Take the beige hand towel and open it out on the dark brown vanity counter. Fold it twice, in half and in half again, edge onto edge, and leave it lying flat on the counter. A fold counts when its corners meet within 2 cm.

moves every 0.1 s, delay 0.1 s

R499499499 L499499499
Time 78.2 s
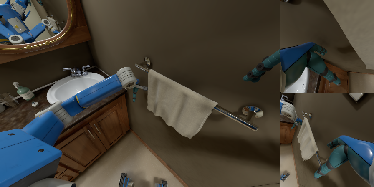C545 R561536287500600500516500599096t515488623i521606624m504606625e627515225 L492618370500600500484500401096t515512623i521394624m504394625e414591311 E509545

E492501
E476502
E463504
E465503
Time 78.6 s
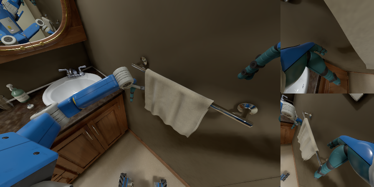C546 R558536290500600500511500599096t515488623i521606624m504606625e627515232 L485618369500600500489500401096t515512623i521394624m504394625e410591307 E506545

hold
hold
hold
hold
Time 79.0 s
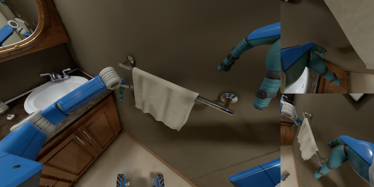C546 R552536296500600500501500600096t515488623i521606624m504606625e626515244 L471618367500600500499500400096t515512623i521394624m504394625e403591298 E500546

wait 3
B497503498
B488511494
B477521489
B468531484
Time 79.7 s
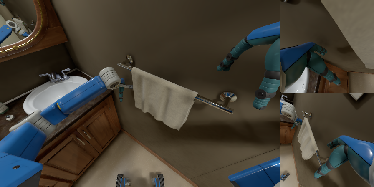C546 R551537296499600499501501600096t515488623i521606624m504606625e625514243 L471618367499600499499499400096t515512623i521394624m504394625e402591296 E500546

B462537480
B458541479
B458539479
B462535481
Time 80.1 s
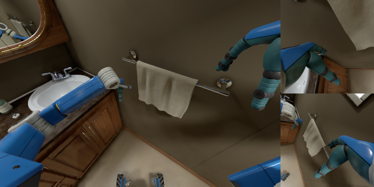C546 R550536296500600500500500600096t515488623i521606624m504606625e625514246 L470618367500600500499500400096t515512623i521394624m504394625e401591298 E500546

B470528484
B479519489
B490509495
B496506492
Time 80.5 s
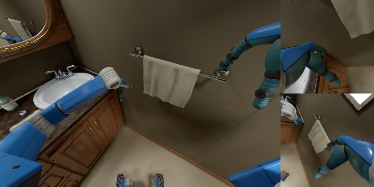C546 R552536296500600500501500600096t515488623i521606624m504606625e629515246 L472618368500600500500500400096t515512623i521394624m504394625e406591299 E500546

B495512481
B491523467
B488533453
B485540441
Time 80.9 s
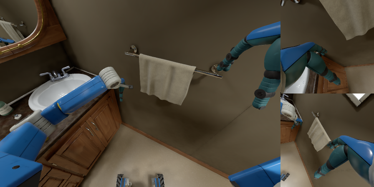C547 R551537296499600499501501600096t515488623i521606624m504606625e624514243 L470618367499600499499499400096t515512623i521394624m504394625e400591296 E500546

B482545433
B481550427
B481551426
R500499501 L500499501 B482548428
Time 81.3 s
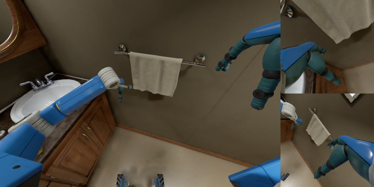C546 R550536296500600500500500600096t515488623i521606624m504606625e625514247 L470618368500600500500500400096t515512623i521394624m504394625e402591298 E500546

B483544432
B484539441
B487533451
B490524463
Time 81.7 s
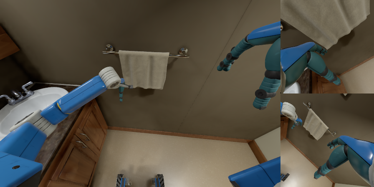C546 R552536296500600500501500600096t515488623i521606624m504606625e627515245 L472618368500600500499500400096t515512623i521394624m504394625e404591298 E500546

B494514478
hold
hold
hold
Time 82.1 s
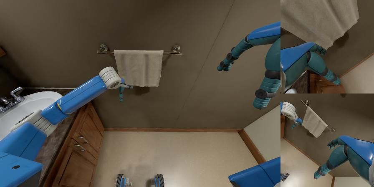C546 R552536296500600500501500600096t515488623i521606624m504606625e629515245 L472618368500600500500500400096t515512623i521394624m504394625e406591299 E500546

hold
hold
hold
hold
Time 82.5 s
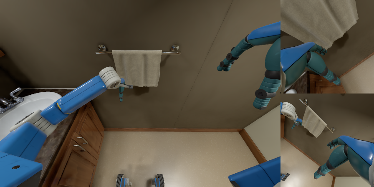C546 R551536296499600500501501600096t515488623i521606624m504606625e626515245 L471618367500600500499500400096t515512623i521394624m504394625e403591298 E500546

hold
hold
hold
hold
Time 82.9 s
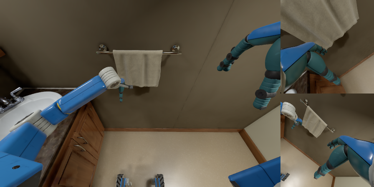C546 R552536296500600500501500600096t515488623i521606624m504606625e627515245 L471618367500600500499500400096t515512623i521394624m504394625e403591298 E500546

R500503505500501502500t500509501i500491501m500491500 L497496499500499498500t500491501i500509501m500509500
R500509514501502505500t500512501i500488501m500488500 L493493500501498495500t500489501i500512501m500512500
R500518527501503510500t500512501i500486501m500488500 L487488501501497490500t500488501i500514501m500512500
R501524537502504513500t500512500i500489500m500488500 L483484502502496487500t500488500i500511500m500512500
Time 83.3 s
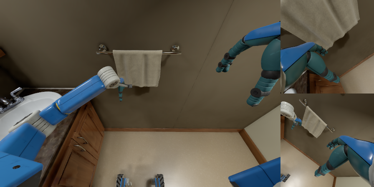C546 R552538298497600500502500600088t515495624i521597626m504599625e627515244 L470617368503600500501500400088t515505624i521403626m504401625e402591297 E500546

R501529544502505515500t500512500i500489500m500488500 L480481502502494484500t500488500i500511500m500512500
R502532548502506517500t500512500i500489500m500488500 L479480503502494483500t500488500i500511500m500512500
R502533549503506518500t500512500i500489500m500488500 L478481503502494483500t500488500i500511500m500512500
R502533550503506518500t500511500i500489500m500488500 L478481503502494483500t500489500i500511500m500512500
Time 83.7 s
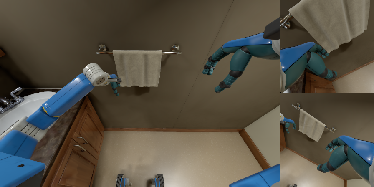C546 R551549315478597502508500600060t515509624i521584626m504585625e628519243 L464610369522597503508501400060t515491624i521416626m504415625e396593291 E500546

R501533549503506517500t500509500i500495500m500495500 L479481502502494483500t500491500i500505500m500505500
R501533549503506517500t500502500i500495500m500495500 L479481502502494483500t500498500i500505500m500505500
R502534549503506517500t500502500 L479481502502494482500t500498500
R502534549503507518500t500502499i500496499 L479481502502494482500i500504499
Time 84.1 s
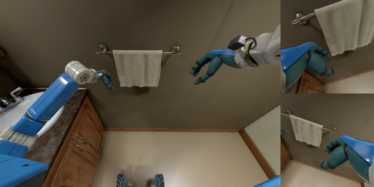C546 R551562335456590507516500599040t515520624i521574626m504575625e629522248 L457603371544590508516501401040t515481625i521426626m504425625e390595283 E500546

R501534549503507518500t501511498i500492498m500496499e497509532 L479481502502494483500t500489498i500508498m500504499
R501534549503506517500t500503500i500498500m500499500 L479482502502494483500t500497500i500502500m500501500
R501534550503506517500t500499501i500502501 L480482503503494483500t499500500i500498501
R501533550502506517500 L481483505502494484500t500504501
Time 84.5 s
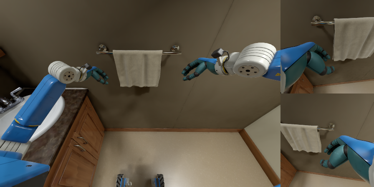C546 R552577357435575515524502597029t516525624i521568625m504571625e628527263 L448594372565575516525498403030t515475624i521432625m504429625e387598275 E500546

R499530551502505515500i500503500m500501500 L485487512502495486500i500497500m500499500
R497526552502504511500t500499500 L491492521501496488500
R494520553501503507500e481517544 L498499533501497493500
R493513551e476510544 L503503541
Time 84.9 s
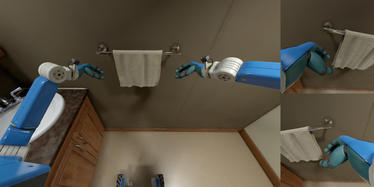C546 R551587375425563520529505596035t515522625i521572625m504572625e625534276 L444590377575562521530495405035t515478625i521428625m504428625e389600275 E500546

R493506542501502501500e478504535 L505505537
R495503528e484503523 L504504525500500500500
R498499513 L502501511
R499497503501500500500
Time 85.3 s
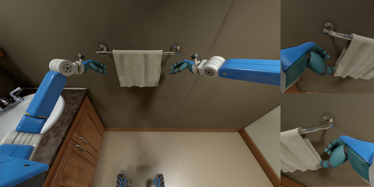C546 R548592392423560521531505595036t515522625i521572625m504572625e616536289 L446592391577560522531494405036t515479625i521428625m504428625e395598284 E500546

hold
hold
hold
hold
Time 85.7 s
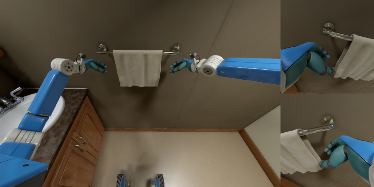C546 R548592393423560522530505595036t515522625i521572625m504572625e616536290 L446592392577560522531495405036t515479625i521428625m504428625e395598285 E500546

hold
R499498497 L500497498
hold
hold
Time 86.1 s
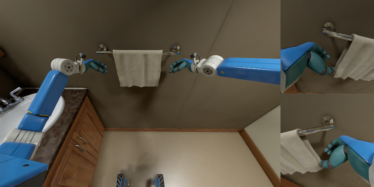C546 R548592393423560522531505595036t515522625i521572625m504572625e616536289 L446592392577560522531495405036t515479625i521428625m504428625e395598285 E500546

hold
R494496500 L505496501
R487493502 L510493503
R478490504 L517488505
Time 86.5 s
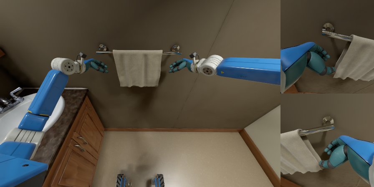C546 R547591393423560522531505595036t515522625i521572625m504572625e616536290 L447591392577560522531495405036t515479625i521428625m504428625e395598285 E500546

R473489506 L521486507
R470489506 L525486506501500499500
R471491504 L525490505
R473495501 L525495502
